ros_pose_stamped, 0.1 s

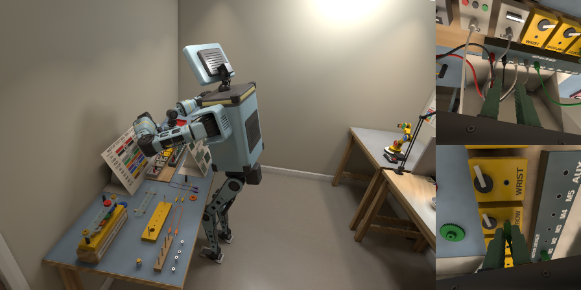R 486 -80 78, -12 22 -97, -89 -46 1, 11. L 423 108 178, -43 -32 -84, 35 -92 16, 21. Base. Camera -430 1290 995, 32 -81 -49, -91 -40 8
right_pose: {position: {x: 0.4860, y: -0.0804, z: 0.0781}, orientation: {x: -0.847, y: 0.517, z: 0.110, w: 0.062}}
right_gripper: {position: 0.0111}
left_pose: {position: {x: 0.4233, y: 0.1082, z: 0.1777}, orientation: {x: 0.948, y: 0.153, z: -0.250, w: 0.127}}
left_gripper: {position: 0.0209}
base: {forward: 0.0000, left: 0.0000, turn_left: 0.000}

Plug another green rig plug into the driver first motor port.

right_pose: {position: {x: 0.4865, y: -0.0804, z: 0.0674}, orientation: {x: -0.847, y: 0.517, z: 0.109, w: 0.063}}
right_gripper: {position: 0.0000}
left_pose: {position: {x: 0.4234, y: 0.1084, z: 0.1775}, orientation: {x: 0.948, y: 0.153, z: -0.250, w: 0.127}}
left_gripper: {position: 0.0210}
base: {forward: 0.0000, left: 0.0001, turn_left: 0.000}
